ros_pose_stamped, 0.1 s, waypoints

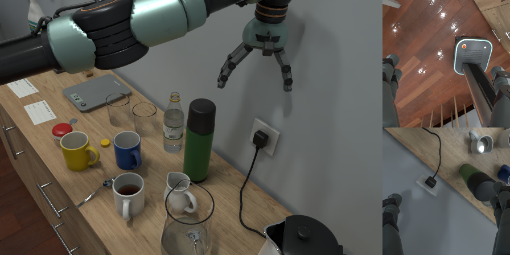R 262 -810 371, 0 0 -100, 0 100 0, 126, tips 0 -75 146, 12 74 147, -12 74 147. L 314 325 301, 0 0 -100, 0 -100 0, 126, tips 0 75 145, 12 -74 147, -12 -74 147. Camera -375 -679 755, 77 0 -64, 6 -100 7
right_pose: {position: {x: 0.2616, y: -0.8102, z: 0.3715}, orientation: {x: 0.000, y: -1.000, z: 0.000, w: 0.001}}
right_gripper: {position: 0.1261}
right_thumb: {thumb_x: 0.0000, thumb_y: -0.0749, thumb_z: 0.1456}
right_index: {index_x: 0.0115, index_y: 0.0736, index_z: 0.1467}
right_middle: {middle_x: -0.0115, middle_y: 0.0736, middle_z: 0.1467}
left_pose: {position: {x: 0.3141, y: 0.3255, z: 0.3011}, orientation: {x: -1.000, y: 0.000, z: 0.001, w: 0.001}}
left_gripper: {position: 0.1261}
left_thumb: {thumb_x: 0.0000, thumb_y: 0.0751, thumb_z: 0.1454}
left_index: {index_x: 0.0115, index_y: -0.0741, index_z: 0.1465}
left_middle: {middle_x: -0.0115, middle_y: -0.0741, middle_z: 0.1465}

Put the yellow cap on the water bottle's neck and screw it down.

right_pose: {position: {x: 0.2698, y: -0.8034, z: 0.3730}, orientation: {x: 0.000, y: -1.000, z: 0.000, w: 0.000}}
right_gripper: {position: 0.1195}
right_thumb: {thumb_x: 0.0000, thumb_y: -0.0659, thumb_z: 0.1456}
right_index: {index_x: 0.0115, index_y: 0.0646, index_z: 0.1468}
right_middle: {middle_x: -0.0115, middle_y: 0.0646, middle_z: 0.1468}
left_pose: {position: {x: 0.3137, y: 0.3254, z: 0.3010}, orientation: {x: -1.000, y: 0.000, z: 0.000, w: 0.000}}
